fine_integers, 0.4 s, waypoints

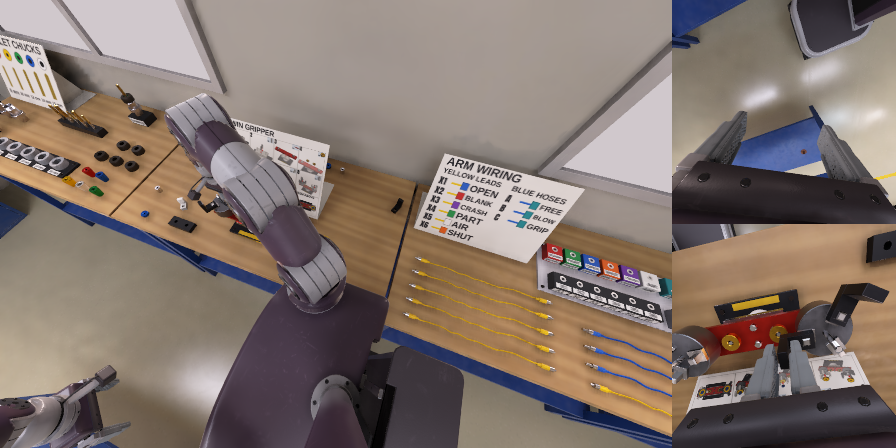R 476 -391 158, 0 0 -100, 100 0 0, 18. L 398 195 182, 0 0 -100, -84 54 0, 89. Base. Head -69 61. Camera -33 -63 859, 17 -46 -87, -93 -36 0
47647,-39131,15806,22244,22162,-21,1826,39784,19514,18196,-15112,27533,5,8930,0,0,0,-12071,10581

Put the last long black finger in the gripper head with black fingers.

47583,-39177,18523,22246,22161,-26,1826,39797,19529,18186,-15106,27520,3,8930,-2,-4,1,-12064,10581
